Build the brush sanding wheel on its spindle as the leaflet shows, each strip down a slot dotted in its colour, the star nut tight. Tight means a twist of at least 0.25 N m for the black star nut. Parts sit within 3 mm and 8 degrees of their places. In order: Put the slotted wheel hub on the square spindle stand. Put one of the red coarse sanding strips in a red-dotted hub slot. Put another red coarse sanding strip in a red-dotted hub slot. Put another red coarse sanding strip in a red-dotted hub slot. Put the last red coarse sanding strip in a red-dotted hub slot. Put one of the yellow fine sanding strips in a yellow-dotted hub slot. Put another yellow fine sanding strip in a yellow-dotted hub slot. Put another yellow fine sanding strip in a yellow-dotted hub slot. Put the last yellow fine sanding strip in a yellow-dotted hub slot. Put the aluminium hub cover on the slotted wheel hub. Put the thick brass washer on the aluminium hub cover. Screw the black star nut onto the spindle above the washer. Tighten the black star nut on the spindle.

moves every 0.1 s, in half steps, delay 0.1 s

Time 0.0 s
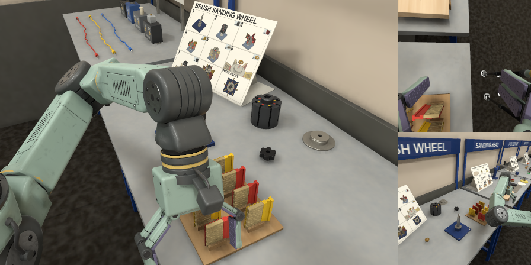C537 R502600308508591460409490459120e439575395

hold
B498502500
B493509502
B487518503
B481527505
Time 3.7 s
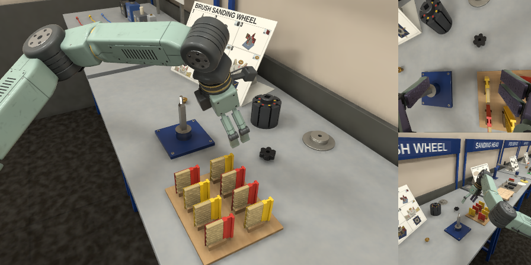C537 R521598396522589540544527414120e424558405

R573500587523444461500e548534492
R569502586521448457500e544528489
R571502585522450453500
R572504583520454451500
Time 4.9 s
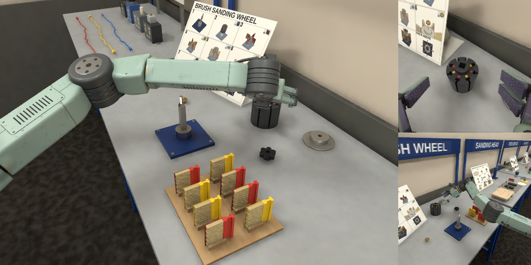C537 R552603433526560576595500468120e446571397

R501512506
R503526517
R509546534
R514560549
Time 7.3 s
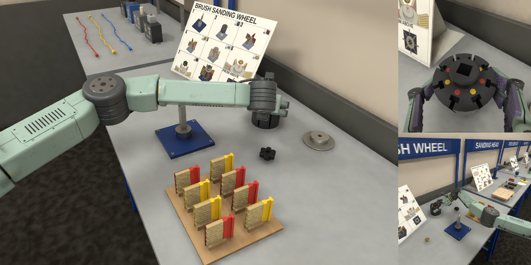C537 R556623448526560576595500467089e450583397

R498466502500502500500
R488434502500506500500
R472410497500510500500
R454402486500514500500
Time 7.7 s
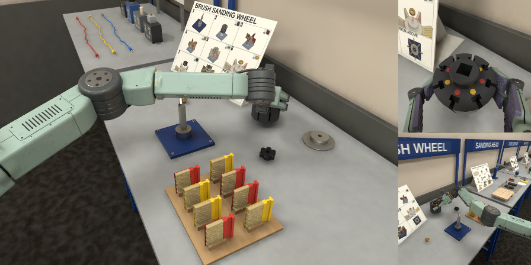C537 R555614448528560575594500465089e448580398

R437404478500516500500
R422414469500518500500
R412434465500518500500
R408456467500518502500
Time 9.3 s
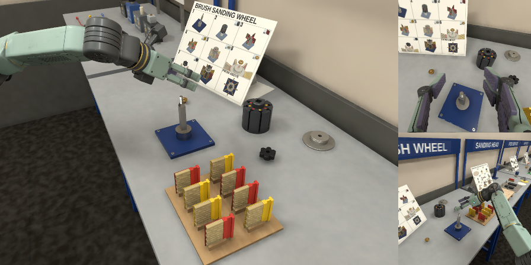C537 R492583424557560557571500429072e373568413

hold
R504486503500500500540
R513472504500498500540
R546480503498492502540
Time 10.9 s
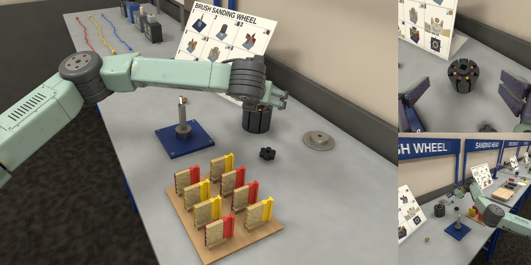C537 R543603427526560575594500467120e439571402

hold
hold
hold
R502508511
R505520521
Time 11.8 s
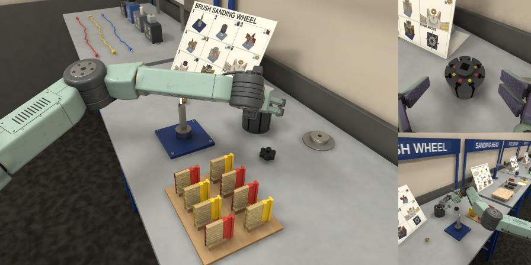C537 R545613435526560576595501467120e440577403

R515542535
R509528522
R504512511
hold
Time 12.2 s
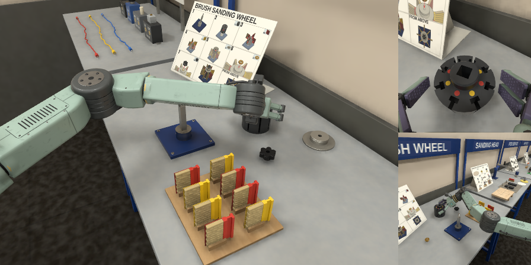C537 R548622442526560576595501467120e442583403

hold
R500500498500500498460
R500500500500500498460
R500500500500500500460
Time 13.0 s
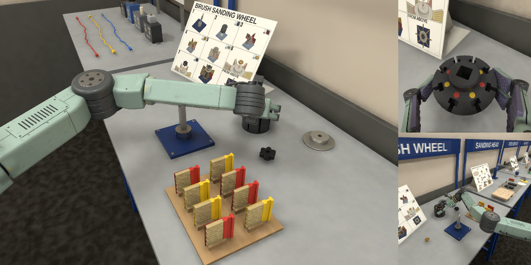C537 R548622443526560576594500467092e442583403

hold
hold
hold
hold
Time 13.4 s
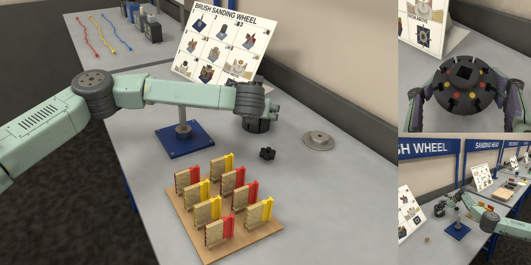C537 R548622443526560576594500467090e442583403

hold
R500488500
R500472500
R500438500500504500500
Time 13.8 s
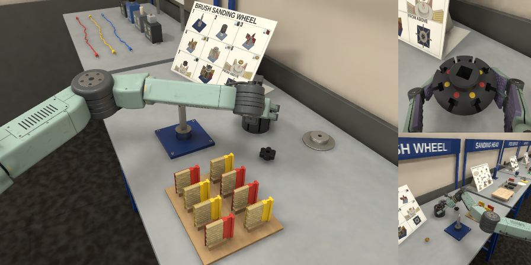C537 R548622443526560576594500467089e441583403

R498410498500506500500
R492390497500510500500
R489388494500512500500
R477390492500514500500
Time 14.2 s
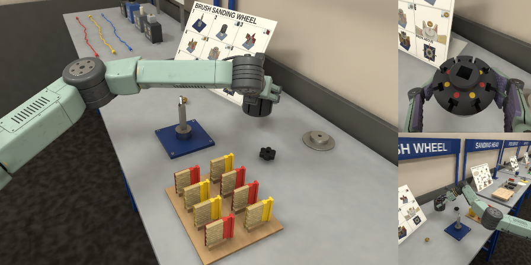C537 R547603442530560574593500462089e439575403

R465396490500514500500
R448410485500514498500
R434426481500514498500
R416446478500514500500
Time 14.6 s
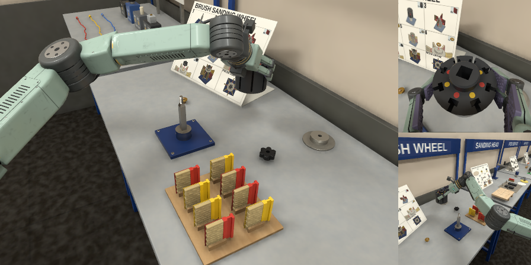C537 R539583440538560570588499452089e429565406

R405462476500514502500
R401484476500514502500
R401498474500514500500
R397504471500514500500
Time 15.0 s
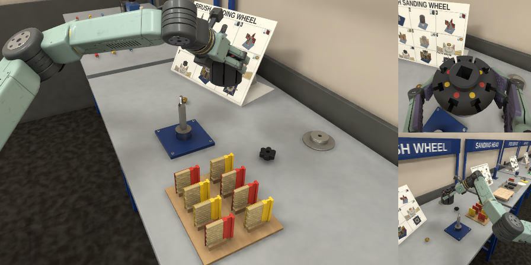C537 R519577435546560566582500443089e408561411

R399502471498514502500
R399508471498512502500
R407514475500510500500
R434520481
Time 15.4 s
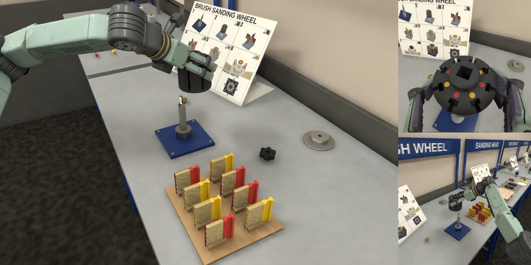C537 R498578429552560561576500435089e385564413

R463520490
R487514496498500502500
hold
hold
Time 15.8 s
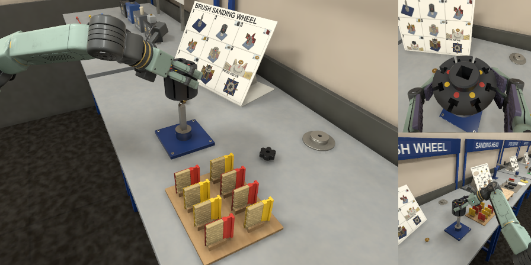C537 R492582427553560560575500434089e375568413

hold
R499506496500500498500
R497516493
R497522493502500498500
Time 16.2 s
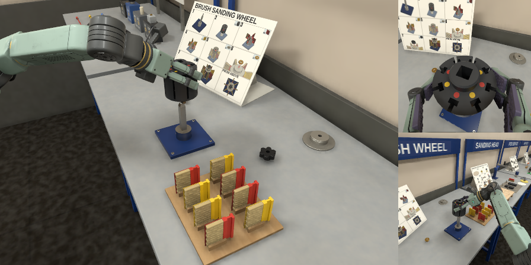C537 R491583426553560560575500434089e375568413

R499524496
R500528500500500500500
R498536502
R500544500
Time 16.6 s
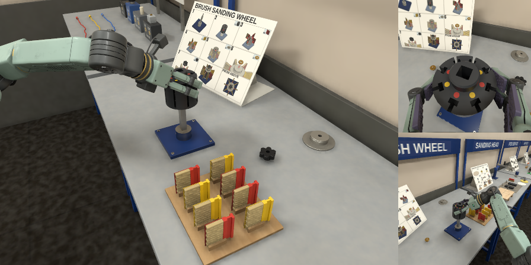C537 R491589426553559560575500434089e374571414

R500550498
R500560500
R500568500
R502566498
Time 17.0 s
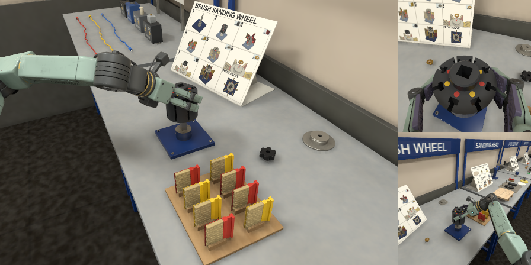C537 R491601426553559560575500434089e373576415

R502560498
R504544499
R502526500
R502510500
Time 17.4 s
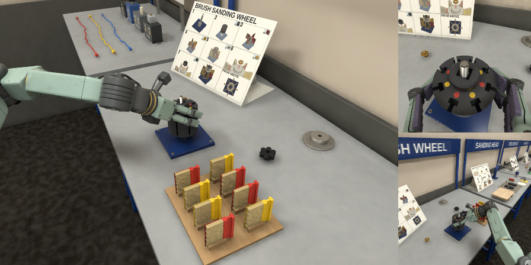C537 R491612426553559560575500434089e373583416

hold
hold
R504508501500500500523
hold
hold
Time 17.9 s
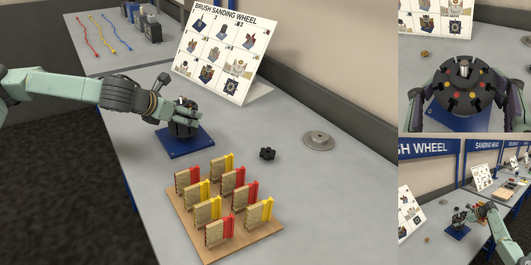C537 R491613426553559560575500434091e373584416

hold
hold
hold
hold
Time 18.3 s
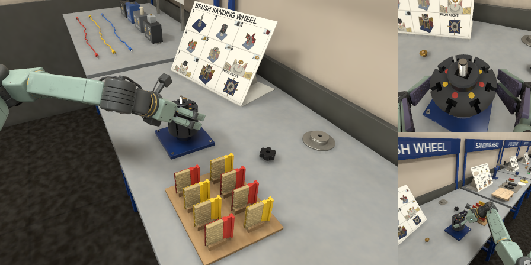C537 R492613426553559560575500434113e373584416

hold
R493488491e494484497
R484474483500500500460
R472448471500500500460
R468434458500502502460
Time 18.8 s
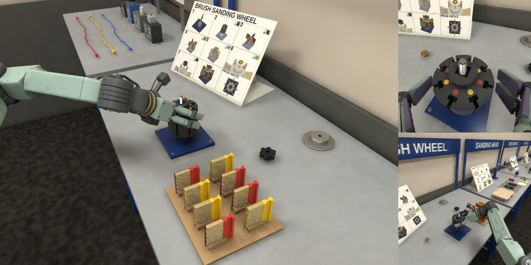C537 R490611424553559560575500434112e372581416

R491446434497508504460
R523468410497516506460
R552490403497520506460
R564502407495520505460
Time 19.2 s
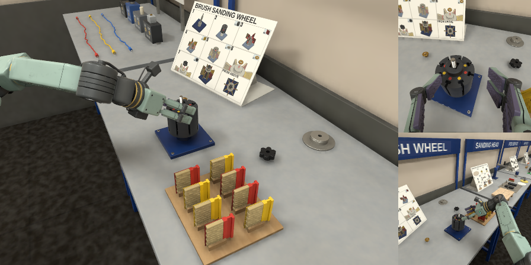C537 R489600411556561556571500430081e373575415

R566504405495522503460
R565502401497524504465e583480499
R560502402498524502500e580482495
R560506402498524502500
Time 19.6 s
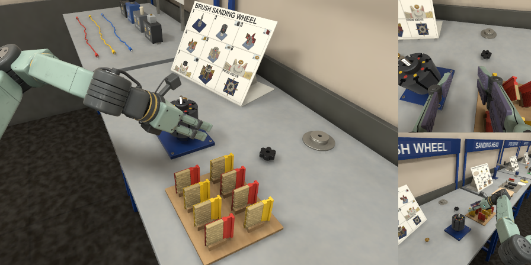C537 R502600392562564546559501420045e391571416

R559512410498522502500
R556514418498520502500
R540520442498514500500
R522524467
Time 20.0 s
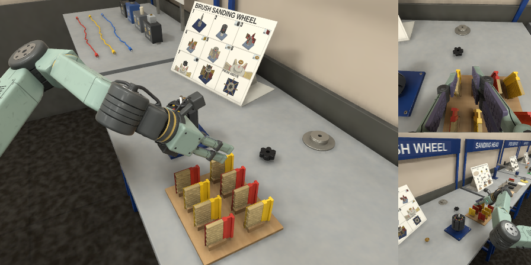C537 R514602372567565535546500411028e409569414

R510520487
hold
hold
hold
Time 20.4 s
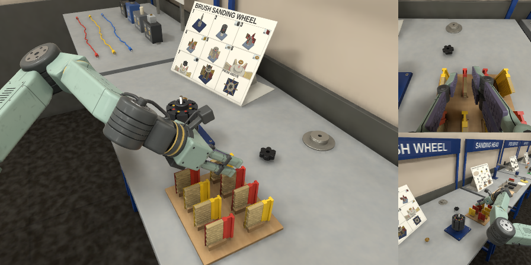C537 R517606368568565533544500410028e413570413

R502512502
R504528503
R502546500
R500556498
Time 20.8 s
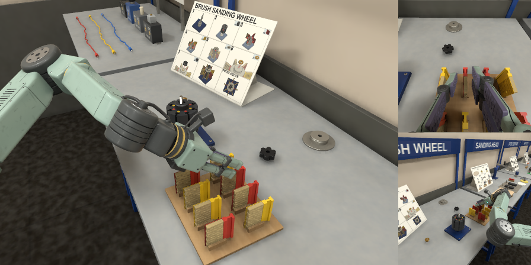C537 R518609368568565533544500410028e413572413

R500550498
R500536498
R498518498
hold
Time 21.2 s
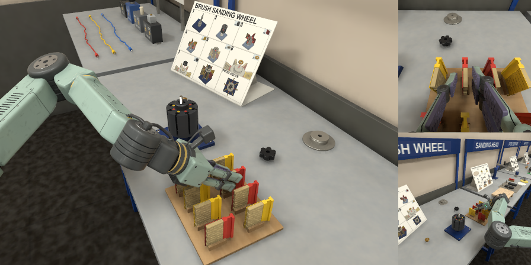C537 R518618368568565533544500410028e415577414

R500500500
R500500500500500500472
hold
R500500500
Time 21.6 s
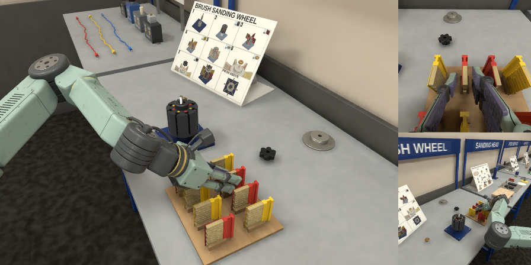C537 R518619368568565533544500410027e415577414

hold
hold
hold
hold
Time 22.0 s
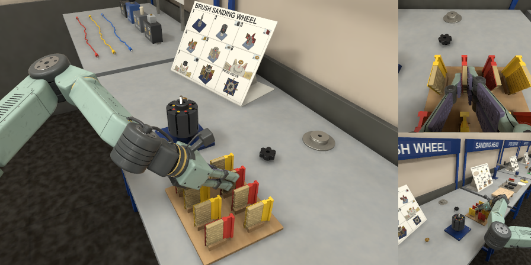C537 R518619368568565533544500410009e415577414

hold
hold
hold
hold
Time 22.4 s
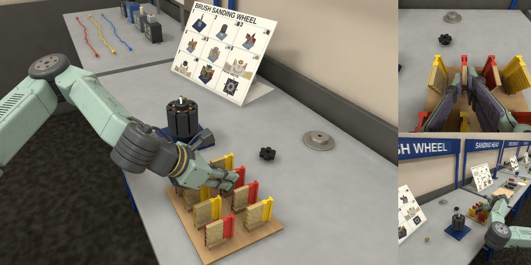C537 R518619368568565533544500410008e415577414

hold
R500484500
R500464500
R500434500e493462493
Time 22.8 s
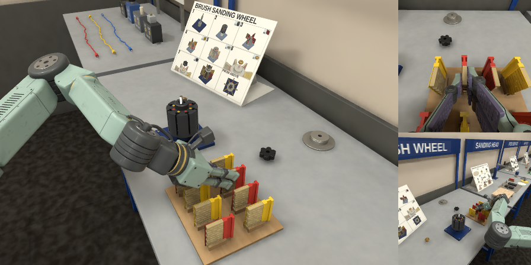C537 R518617368568565533543500410008e415577414

R497412504
R485404518
R470410536
R450430559
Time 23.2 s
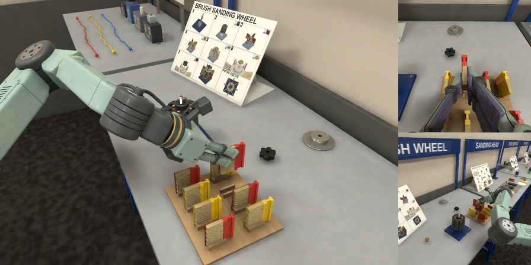C537 R516600370568565533543500410008e411569413

R435452573
R426472581
R423482585
R424488583
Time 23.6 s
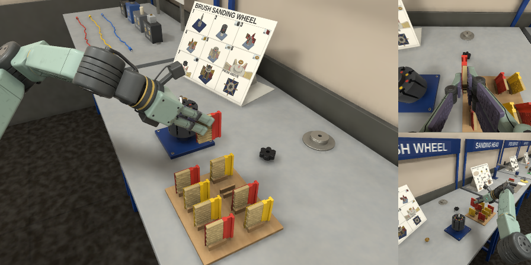C537 R502590385569565533543500410008e391570416

R423488587
R423490585
R423492587
R423496585
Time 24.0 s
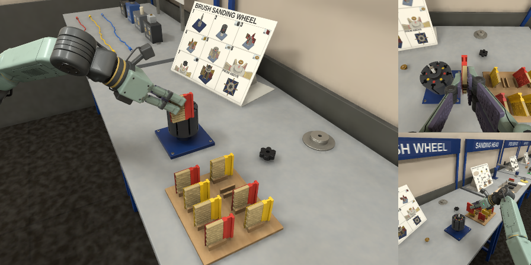C537 R486588403569565533543500410008e368580415

R427504577
R449514554
R473520528
R492516511
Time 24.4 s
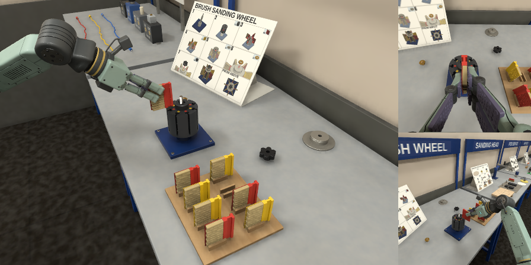C537 R473589417569565532543499410008e352590410

hold
hold
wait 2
R501504494502502502500
R502508490
